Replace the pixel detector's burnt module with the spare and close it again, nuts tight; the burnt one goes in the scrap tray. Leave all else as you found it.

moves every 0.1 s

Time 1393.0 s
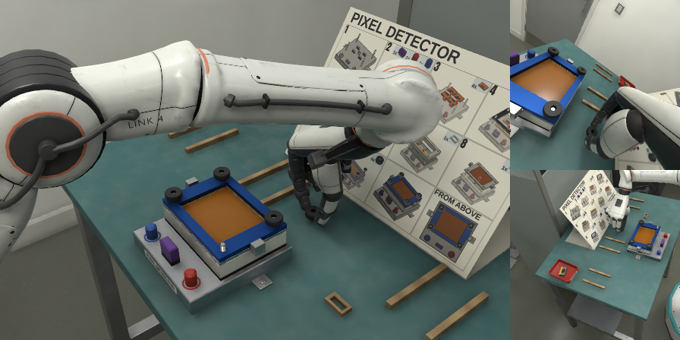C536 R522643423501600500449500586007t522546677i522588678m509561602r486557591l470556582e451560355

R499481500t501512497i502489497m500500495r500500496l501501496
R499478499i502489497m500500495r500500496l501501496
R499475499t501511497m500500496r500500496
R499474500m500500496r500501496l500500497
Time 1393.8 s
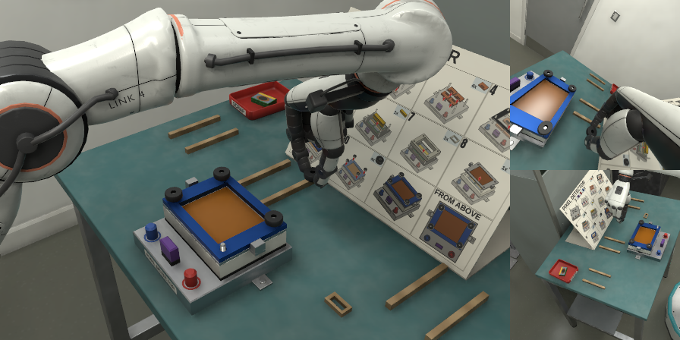C536 R520622422501600500449500586007t522546677i522588678m510562591r486558581l470558573e448557354

R480487481m500502498r499502498l499501498
R477493478
R477498478
R477500477m500501499r500502499
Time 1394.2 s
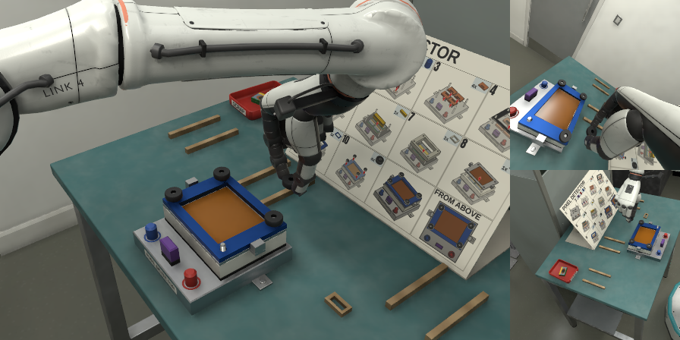C536 R511620412501600500449500586008t522546677i522588678m510563590r485560580l468559572e438550348

R477500476
R477500476
R478499478
R479499479
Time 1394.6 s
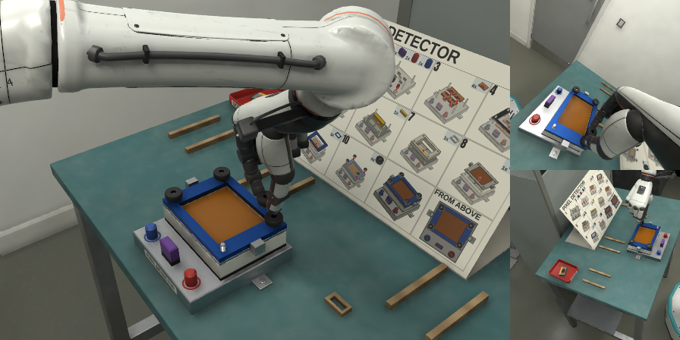C536 R502620404502600501449500586008t522546677i522588678m510564589r486561579l468559572e427544342

R479500480
R480500480
R481500480
R482500482
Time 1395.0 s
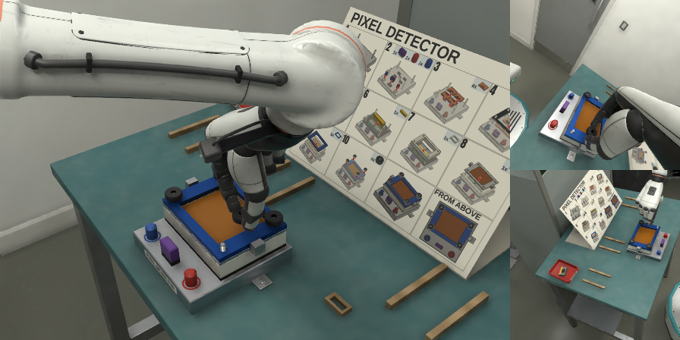C536 R493620394502600500449500586008t522546677i522588678m510564589r486561579l468559572e417542337

R482501485
R485503488
R488505490
R494508494
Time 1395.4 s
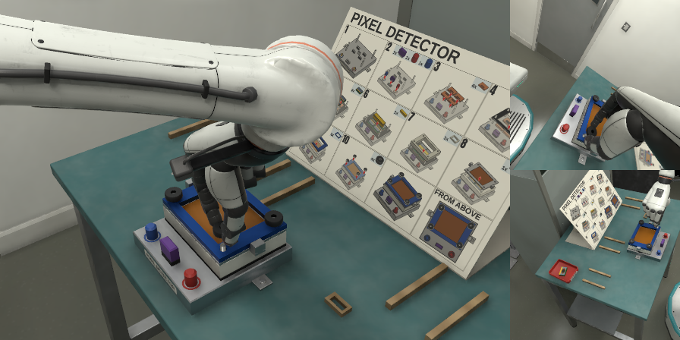C536 R487622389501600500449500586008t522546677i522588678m510564589r486561579l468559572e411540335

R498509497
R500506499
hold
hold
hold
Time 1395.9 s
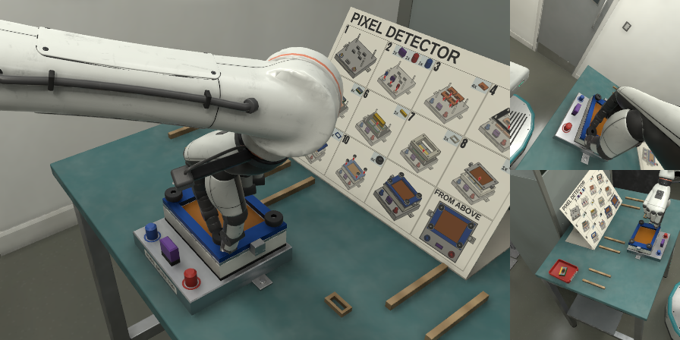C536 R487624388501600500449500586008t522546677i522588678m510564589r486561579l468559572e411540335

hold
R500500500
R500501499
R500502499
R500502499
R500502500
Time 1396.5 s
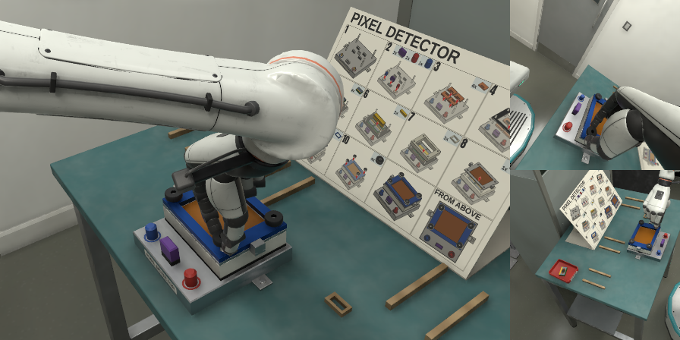C536 R487625388501600500449501586008t522546677i522588678m510564589r486561579l468559572e411541335

hold
R500501499
hold
R499501499
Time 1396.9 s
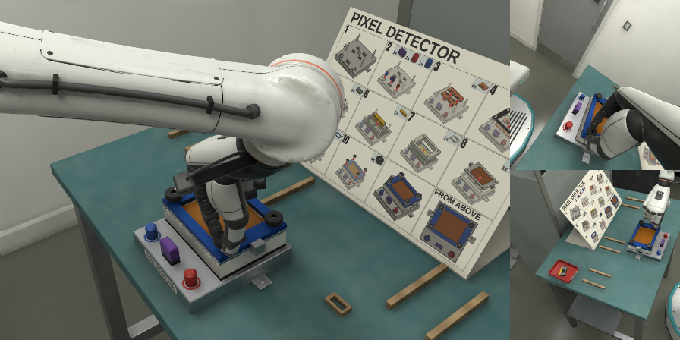C536 R487626388501600500449500586008t522547677i522589678m510564589r486561579l468559572e412541335

hold
hold
R499500499
R499501499
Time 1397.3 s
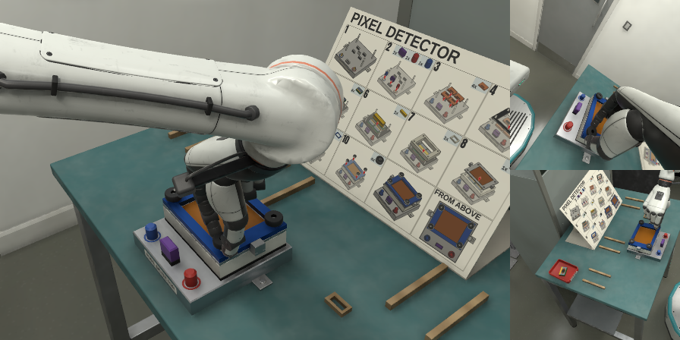C536 R487626388501600500449500586008t522547677i522589678m510564589r486561579l468559572e411541335

hold
R500501500
R500501500
R500501499
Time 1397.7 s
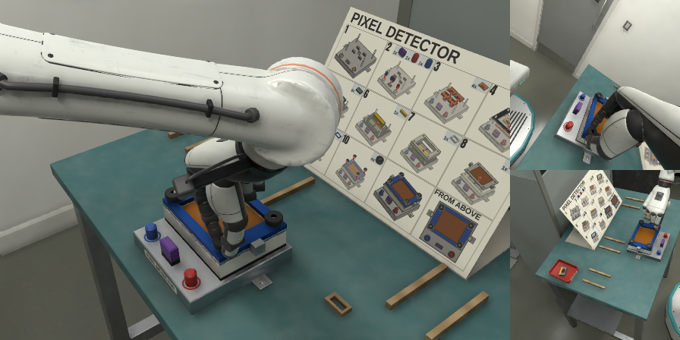C536 R487627388501600500449500586008t522547677i522589678m510564589r486561579l468559572e412541335

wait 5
Rt502511497i501489497
R500501499
R500501499500502500500
R500501499500506500500
R499501499500512499500
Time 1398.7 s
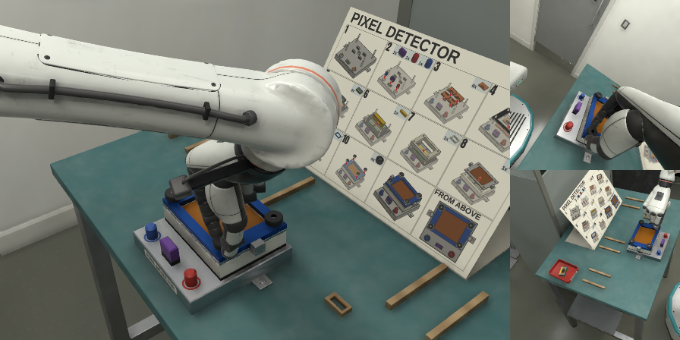C536 R487627388500600500452500588008t522547677i522589678m510564589r486561579l468559572e411540335

R499500499500519499500
R499500499500524500500
R499501500500527500500
R499501499500526499500
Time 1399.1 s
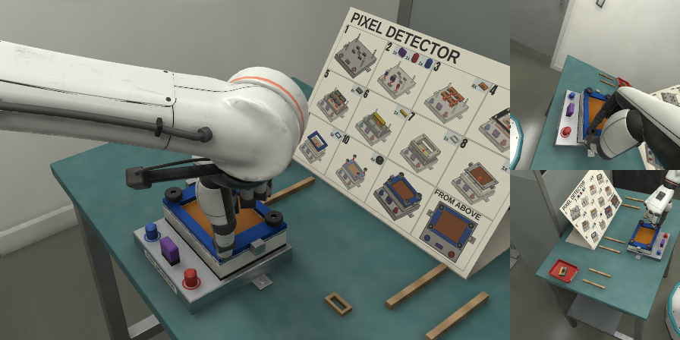C536 R487627388500600499484501599008t522547677i522589678m510564589r486561579l468559572e401540332

R499500499500526499500
R499500499501527499500
R499501499501527498500
R499501499500526498500
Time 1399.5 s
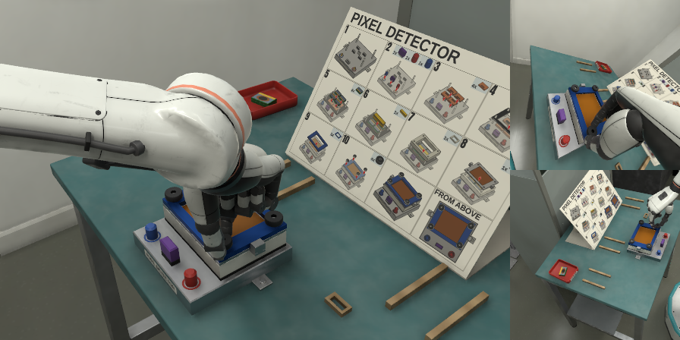C536 R487627388499600500524500597008t522547677i522589678m510564589r486561579l468559572e387541329

R499500499500526499500
R499501499500526499500
R499501499499526499500
R499501499499525499500
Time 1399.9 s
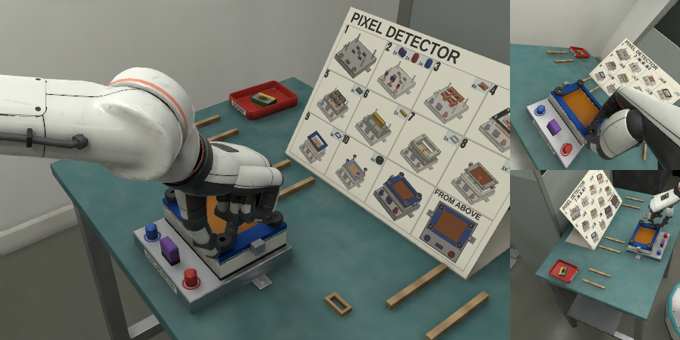C536 R487627388499600500560501580008t522548676i522589678m510564589r486561579l468559572e377543324

R499501499500523499500t501509498
R499501499500522499500
R499501500499521499500
R499501500499521499500
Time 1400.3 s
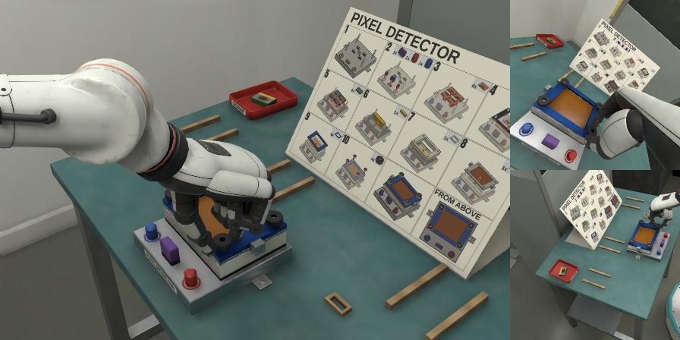C536 R487627388499600500581500559008t523547677i522589678m510564589r486561579l468559572e372545317

R499501500500521499500
R499501500500522500500
R500502500499522500500
R500502500499523500500
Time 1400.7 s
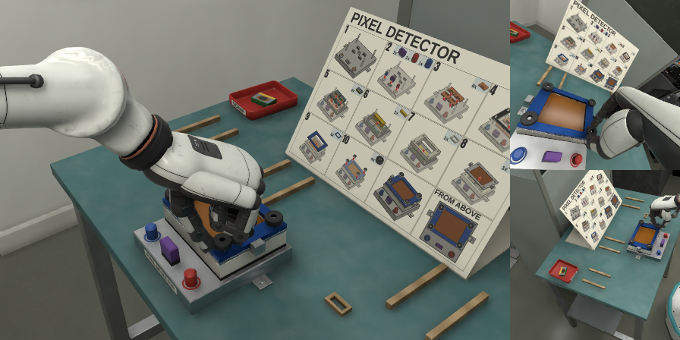C536 R487627389500600501597500526008t523547677i522589678m510564589r486561579l468559572e375546313

R499502500499525500500
R499502499499526500500
R500501500499527500500
R500501500499526501500t499509498i502488497
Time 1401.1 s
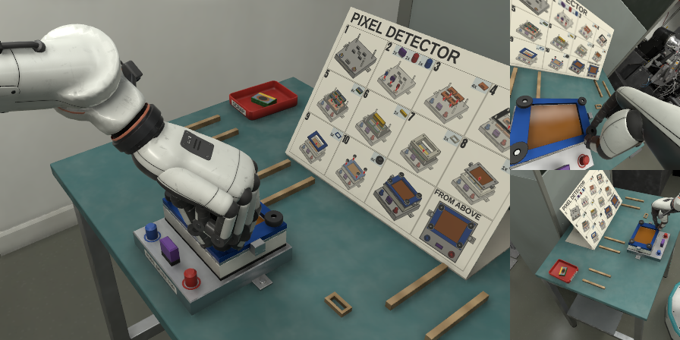C536 R487627389501600501600500491008t523547677i522589678m510564589r486561579l468559572e382544313

R499502500499526501500
R499502500499527501500
R499502500499526501500
R500502500499526501500
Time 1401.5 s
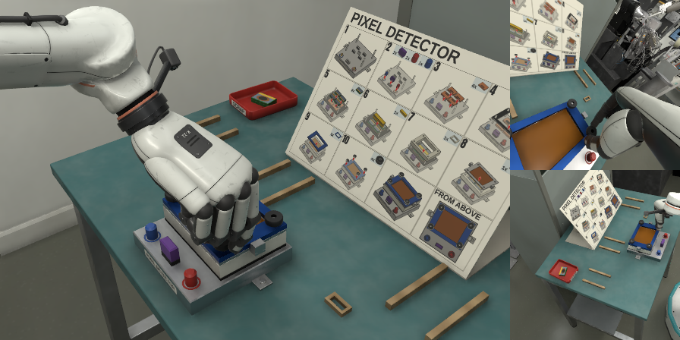C536 R487627389501600501586500449008t522547677i522589678m510564589r486561579l468559572e392541321

R500502500499527501500
R499502500499526501500
R499502500499526501500
R499502499500526501500
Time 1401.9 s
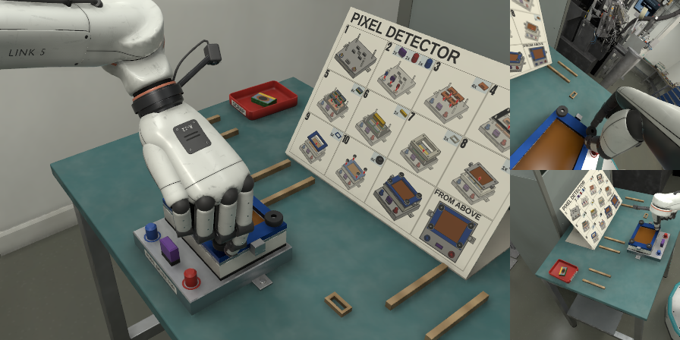C536 R487627389501600501559500420008t522547677i522589678m510564589r486561579l468559572e400540332

R499502499500526501500
R499502499499523501500
R499502499499518502500
R499502499500510501500
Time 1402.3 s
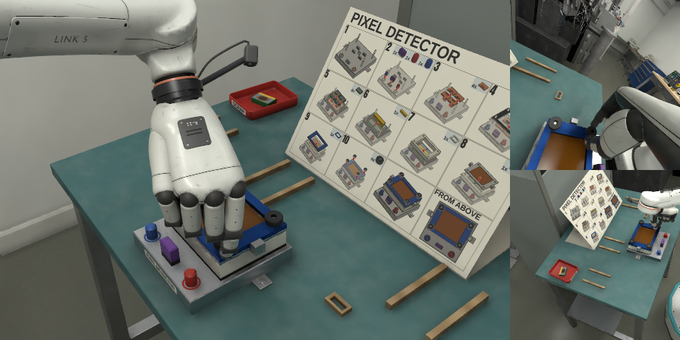C536 R487627389501600500530500405008t522546677i522588678m510564589r486561579l468559572e407540341

R499502499500504501500
hold
hold
Rt501511497
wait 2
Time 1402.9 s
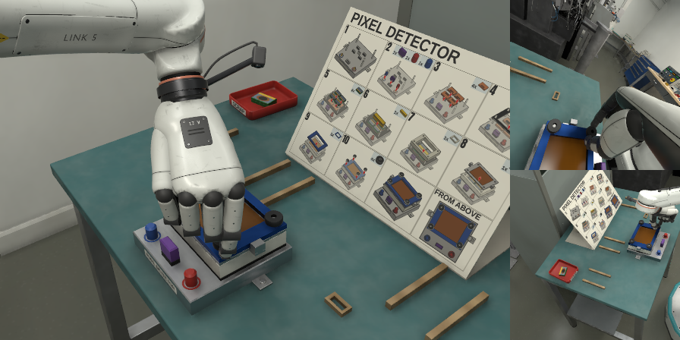C536 R487627389501600500527500404008t522546677i522588678m510564589r486561579l468559572e408541342

R500499499500500500500
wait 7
Rt502510497i501491497
Rt500504499i500496499
Rt500499500i500501500
Rt500499500i500501500
Rt500499500i500502500
Rt500498500i500502500
Rt500495500i500504500m500500501r500500501l500500501
Rt500491500i499507500m500500503r500500504l500499502
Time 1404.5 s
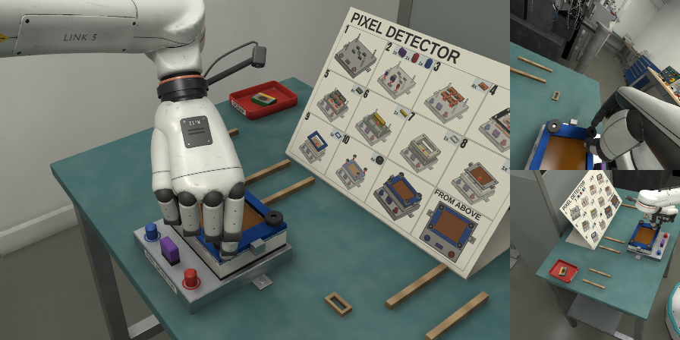C536 R487627388501600500527500404017t521540677i522593678m510564589r486561580l468559572e408541342

Rt500494500i499505500m499498510r500497508l501497507
Rt500497499m499499508r500495507l502496507
Rt500500499m500497507r500498507l501498507
Rm500498506r500499506l501500505
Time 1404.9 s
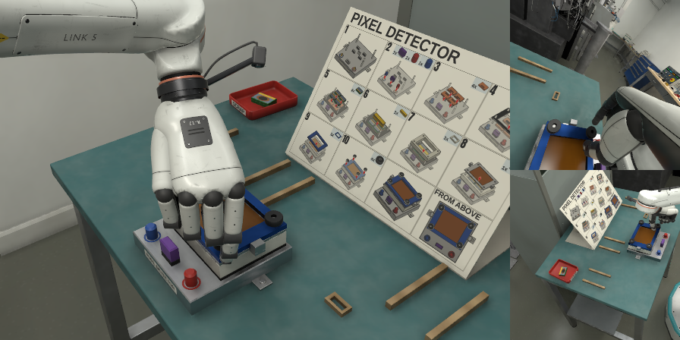C536 R487627388501600500527500404022t521536676i521597678m509561599r486557590l469555581e408541342

Rr500500503l501501504
R500498499500494500500m500500503r500500503
R501496499500488500500m500501502l500500501
R500496499500477500500m500501502
